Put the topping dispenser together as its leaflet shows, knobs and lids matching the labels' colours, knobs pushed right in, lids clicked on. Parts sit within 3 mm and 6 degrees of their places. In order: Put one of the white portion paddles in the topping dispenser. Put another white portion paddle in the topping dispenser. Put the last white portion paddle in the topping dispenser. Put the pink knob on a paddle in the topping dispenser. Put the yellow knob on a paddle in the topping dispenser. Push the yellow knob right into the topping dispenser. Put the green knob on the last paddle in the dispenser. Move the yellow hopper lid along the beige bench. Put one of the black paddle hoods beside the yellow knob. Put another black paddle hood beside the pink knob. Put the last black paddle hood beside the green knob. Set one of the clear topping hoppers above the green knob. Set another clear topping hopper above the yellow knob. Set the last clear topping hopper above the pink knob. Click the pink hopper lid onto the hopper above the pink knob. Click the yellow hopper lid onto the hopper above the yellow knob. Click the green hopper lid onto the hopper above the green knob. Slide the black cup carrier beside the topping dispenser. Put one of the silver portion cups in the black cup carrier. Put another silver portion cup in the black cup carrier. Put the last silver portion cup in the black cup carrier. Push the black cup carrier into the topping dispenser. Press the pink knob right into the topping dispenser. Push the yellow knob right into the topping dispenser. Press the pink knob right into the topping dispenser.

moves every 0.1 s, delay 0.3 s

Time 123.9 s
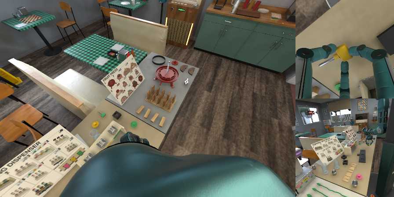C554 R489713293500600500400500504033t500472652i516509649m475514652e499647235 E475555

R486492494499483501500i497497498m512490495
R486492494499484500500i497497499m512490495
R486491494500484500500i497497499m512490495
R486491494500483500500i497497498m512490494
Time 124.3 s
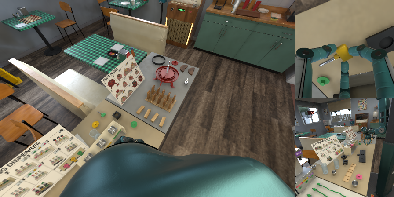C554 R483709291500600500402500478033t500472652i516509649m475514652e503646233 E475555

R487491494500483501500i497497498m512490495
R487491493500483501500i497497498m512490495
R486492493500483500500i497497498m512489494
R485492495500483500500i497497498m512489494
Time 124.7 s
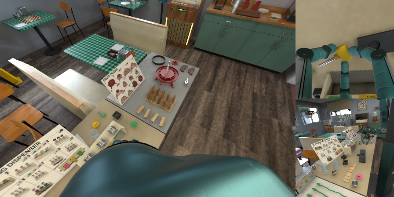C554 R477705288501600500411501455033t500472652i516509649m475514652e507646233 E475555

R485492496500483501500i497497498m512489494
R485492496500483501500i497497498m512489494
R486493496499483500500i497497498m511489494
R486493496500483500500i497497498m511489494
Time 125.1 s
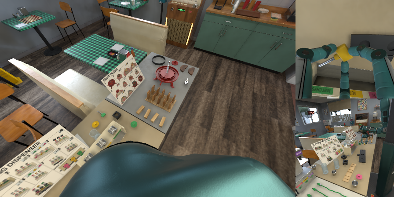C554 R471701286501600500425501433033t500472652i515509649m475514652e510645234 E475555

R486493496500483501500i497497499m511489495
R487493496500483501500i497497499m511489495
R487493497500484500500i498497498m511489495
R487492496500484500500i497496498m511489495
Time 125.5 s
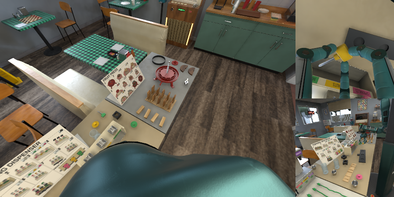C554 R464698284500600500448500415033t500472652i515509649m475514652e512645236 E475555

R487492497500484500500i497496498m511489495
R487494498500486500500i498497499m511488495
R486496500500488501500i498497499m511488495
R486497501500490501500i498497498m511488494
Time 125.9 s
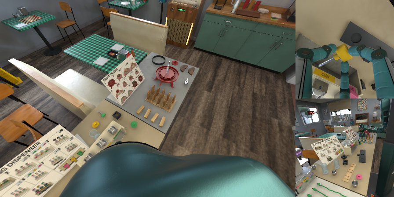C554 R459695282500600500467500406033t500472652i515509649m475514652e512645237 E475555

R486498503500492500500i498496498m511488494
R486499504500493500500i498496498m511488494
R487500505500493500500i498497499m511488495
R489500504500494500500i498497499m511488495
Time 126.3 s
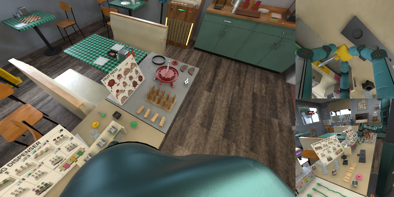C554 R453693282500600501484501401033t500472652i516509649m475514652e511646239 E475555

R492499503500495500500i498497499m511488495
R494499502i498496499m511488495
R497500501500498500500i498496499m511488495
R499500500i498496499m511488495
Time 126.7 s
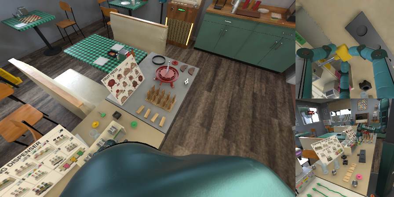C554 R448693284500600501493501400033t500472652i516509649m475514652e507646241 E475555

Ri498496498m511488494
Ri498496498m511488494
Ri498496498m511488494
R499499500i499497499m511488495
